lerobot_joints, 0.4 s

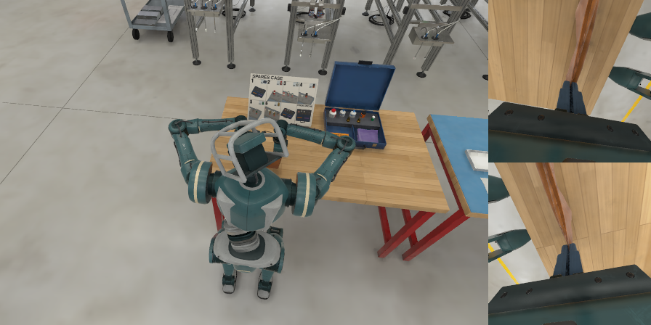R joints 95 34 -88 115 96 -92 -10, 386 -96 134, 0 0 -100, 100 0 0, 3. L joints 95 35 -88 115 96 -93 -9, 386 97 136, 0 0 -100, -100 0 0, 3. Torso joints 329. Base. Camera -573 -59 1272, 61 9 -79, 14 -99 0
{"right_j1.pos": 95.1, "right_j2.pos": 34.5, "right_j3.pos": -88.5, "right_j4.pos": 114.5, "right_j5.pos": 95.8, "right_j6.pos": -92.2, "right_j7.pos": -9.7, "right_grip.pos": 2, "left_j1.pos": 94.7, "left_j2.pos": 34.6, "left_j3.pos": -87.5, "left_j4.pos": 114.7, "left_j5.pos": 95.6, "left_j6.pos": -93.0, "left_j7.pos": -9.5, "left_grip.pos": 3, "t1.pos": 329.0, "forward.pos": 0.0, "left.pos": 0.0, "turn_left.pos": 0.0}

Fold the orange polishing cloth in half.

{"right_j1.pos": 95.1, "right_j2.pos": 34.5, "right_j3.pos": -88.5, "right_j4.pos": 114.5, "right_j5.pos": 95.8, "right_j6.pos": -92.2, "right_j7.pos": -9.7, "right_grip.pos": 3, "left_j1.pos": 94.7, "left_j2.pos": 34.6, "left_j3.pos": -87.5, "left_j4.pos": 114.7, "left_j5.pos": 95.6, "left_j6.pos": -93.0, "left_j7.pos": -9.5, "left_grip.pos": 3, "t1.pos": 329.0, "forward.pos": 0.0, "left.pos": -0.1, "turn_left.pos": 0.0}
